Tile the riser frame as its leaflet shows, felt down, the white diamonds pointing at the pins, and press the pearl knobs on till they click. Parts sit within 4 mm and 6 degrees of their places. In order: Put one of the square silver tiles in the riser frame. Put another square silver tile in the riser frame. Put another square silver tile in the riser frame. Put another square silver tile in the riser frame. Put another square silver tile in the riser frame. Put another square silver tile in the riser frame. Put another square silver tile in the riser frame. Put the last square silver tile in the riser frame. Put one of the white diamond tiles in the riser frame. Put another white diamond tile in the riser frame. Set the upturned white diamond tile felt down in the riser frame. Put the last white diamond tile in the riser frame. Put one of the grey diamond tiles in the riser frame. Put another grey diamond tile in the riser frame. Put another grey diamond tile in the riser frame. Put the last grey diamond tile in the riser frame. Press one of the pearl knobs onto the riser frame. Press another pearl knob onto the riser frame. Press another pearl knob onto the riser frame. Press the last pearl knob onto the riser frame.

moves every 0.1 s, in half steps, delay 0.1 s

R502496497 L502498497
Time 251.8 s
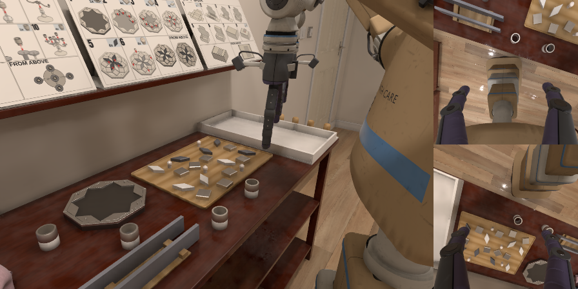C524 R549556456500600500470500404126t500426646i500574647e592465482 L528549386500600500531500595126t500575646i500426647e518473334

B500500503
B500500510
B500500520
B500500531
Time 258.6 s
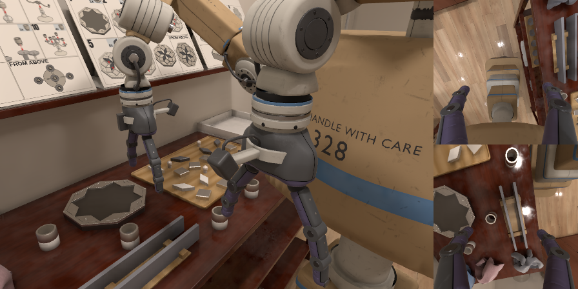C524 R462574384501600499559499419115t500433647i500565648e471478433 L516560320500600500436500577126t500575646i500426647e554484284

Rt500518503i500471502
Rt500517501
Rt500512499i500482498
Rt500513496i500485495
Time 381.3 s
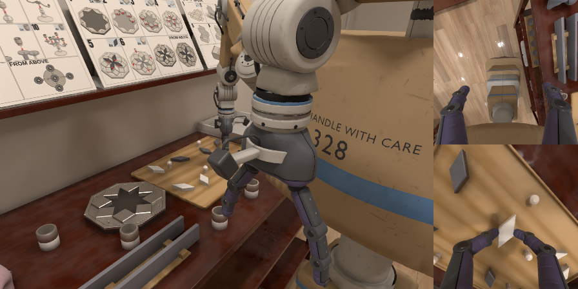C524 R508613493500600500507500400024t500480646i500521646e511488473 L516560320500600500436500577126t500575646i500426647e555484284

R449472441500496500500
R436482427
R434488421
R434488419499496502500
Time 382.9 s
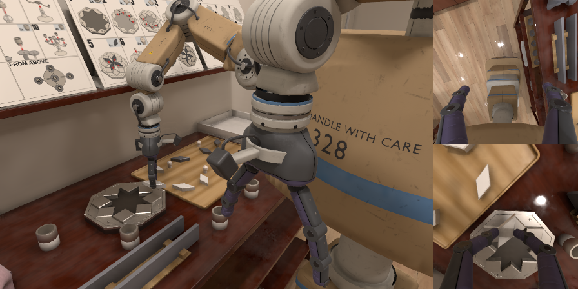C524 R451609430500600499517500401024t500480646i500521646e477501461 L516560320500600500436500577126t500575646i500426647e554484284

R463508456
R476506470
R490510485
R498516495
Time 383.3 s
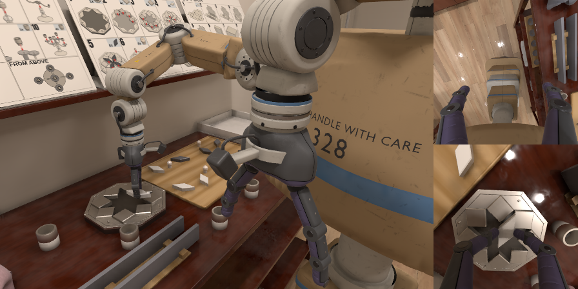C524 R445611424500600499518499402024t500480646i500521646e474513461 L516560320500600500436500577126t500575646i500426647e554484284

R503516502502500501500
R503512502
hold
hold
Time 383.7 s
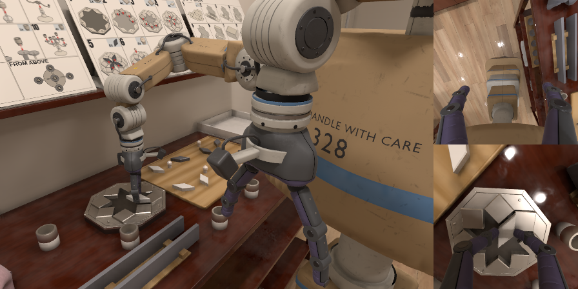C524 R445615424500600500518500402024t500480646i500521646e473519461 L516560320500600500436500577126t500575646i500426647e554484284

hold
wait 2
R505496503
R507498504
hold
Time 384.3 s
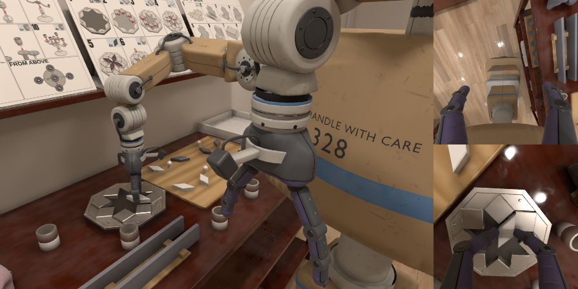C524 R445615424499600500518500402024t500480646i500521646e473518461 L516560320500600500436500577126t500575646i500426647e554484284

R504498500
R503498499
R502500501
R503500502
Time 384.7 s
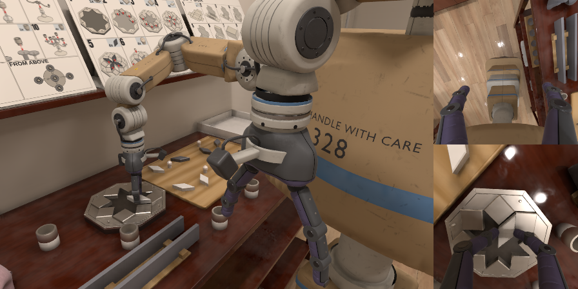C524 R445616424499600500518500402024t500480646i500521646e473518461 L516560320500600500436500577126t500575646i500426647e554484284

R504500500
R504500500
hold
hold
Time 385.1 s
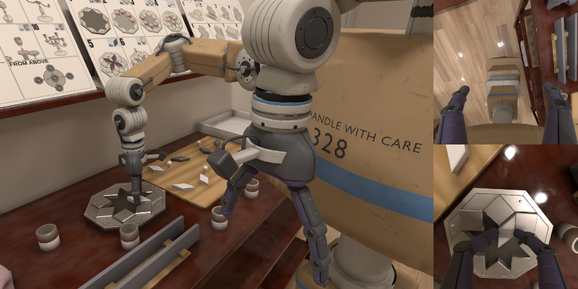C524 R445616424499600500518500402024t500480646i500521646e473519461 L516560320500600500436500577126t500575646i500426647e554484284

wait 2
Rt500503499i500495499
Rt500499500i500499500
Rt500498500i500502500
Rt500496500i500504500
hold
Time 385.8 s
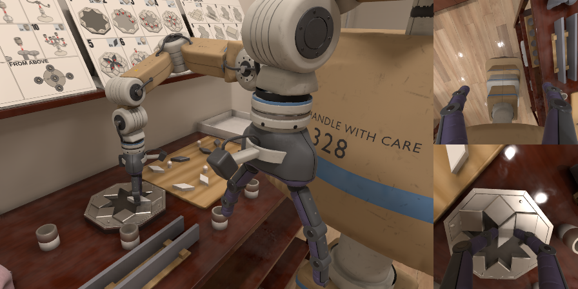C524 R445616424499600500518500402027t500478646i500522647e473519461 L516560320500600500436500577126t500575646i500426647e554484284

Rt500497500i500502500
hold
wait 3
R503492502
R502490501t500501500i500498500
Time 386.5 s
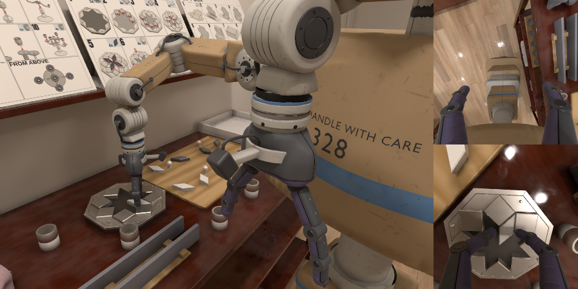C524 R445616424499600500518500402033t500475646i500525647e473519461 L516560320500600500436500577126t500575646i500426647e554484284

R499492502500508500500t500505499i500493498
R496494502500518500500t500504500i500496500
R492496502500528500500t500503499i500496499
R487496502500534500500t500503501i500498501
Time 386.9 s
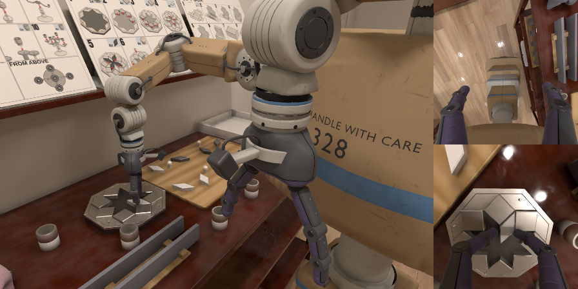C524 R444615424500600500509500400025t500479646i500520646e473519461 L516560320500600500436500577126t500575646i500426647e554484284

R485498503500536500500t500502499i500497499
R486498504500534500500t500502501i500499501
R489498503500528500500t500502499i500496499
R495498502500518500500t500499501i500501501
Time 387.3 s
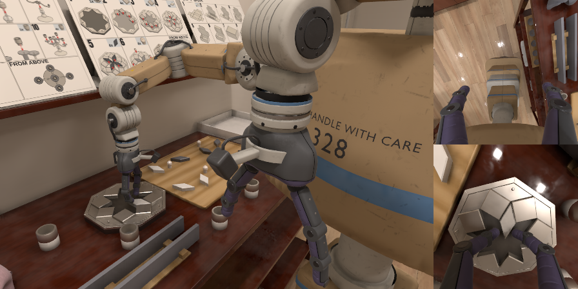C524 R440616424500600500484500401020t500481646i500518646e473524460 L516560320500600500436500577126t500575646i500426647e554484284

R499502502t500500501i500500501
R501506503502502501500t500500501i500501501
R502510501t500501500
R503510499
